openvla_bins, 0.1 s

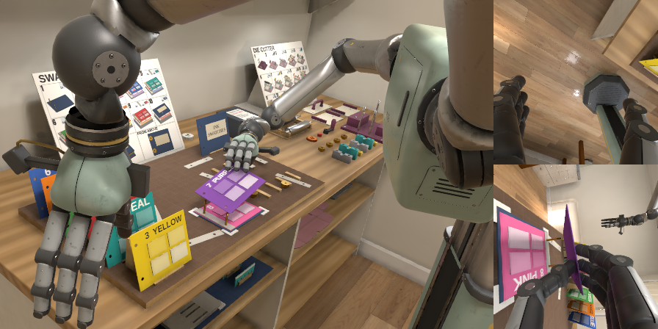R -24 13 1136, -16 48 -86, 6 -87 -49, 0, tips 0 -8 144, 23 8 146, 0 8 147, -23 6 146. L -170 111 508, -14 89 43, 16 -41 90, 126, tips 0 76 145, 23 -74 147, 0 -74 147, -23 -74 147. Base. Camera 610, 14 -89 -43

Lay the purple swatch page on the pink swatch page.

129 129 129 127 129 127 1 128 128 128 128 128 128 128 128 128 128 128 128 128 128 128 128 128 128 255 128 128 128 128 128 128 128 128 128 128 128 128 128 128 128
